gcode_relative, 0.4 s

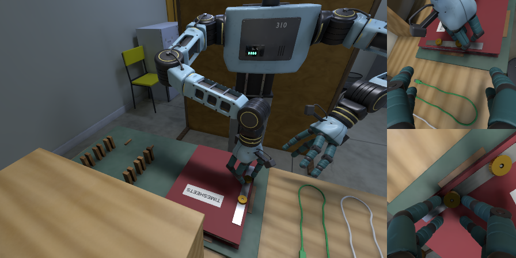R 477 -62 55, 0 0 -100, 63 -78 0, 30, tips 19 -23 131, 19 23 131, -19 21 130, -19 -21 130. L 476 81 140, 33 -60 -73, -93 -5 -37, 112, tips 18 66 131, 19 -66 131, -19 -67 131, -19 66 131. Base. Camera 901 -129 519, -80 -17 -57, -18 98 -5

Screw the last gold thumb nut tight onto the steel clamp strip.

T1 G91 G1 X1.8 Y-2.2 Z-0.6 A0.1 B0.0 C7.8 S16.3
T1 M100 (thumb) -0.2 8.1 -1.5
T1 M100 (index) 0.0 -11.8 -3.5
T1 M100 (middle) 0.0 -10.8 -3.3
T1 M100 (ring) 0.0 11.7 -3.4
